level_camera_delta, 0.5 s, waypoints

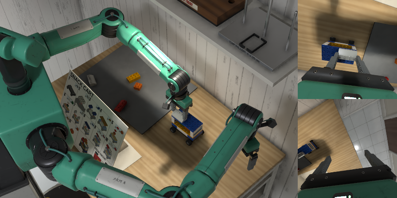R 236 1259 762, 0 100 0, 43 0 -90, 110. L 39 1441 1086, 1 100 1, -69 0 73, 56. Base. Camera 1580, -5 78 63, 100 6 0

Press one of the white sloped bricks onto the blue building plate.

R500500500 L499504501500500501490 B500500500
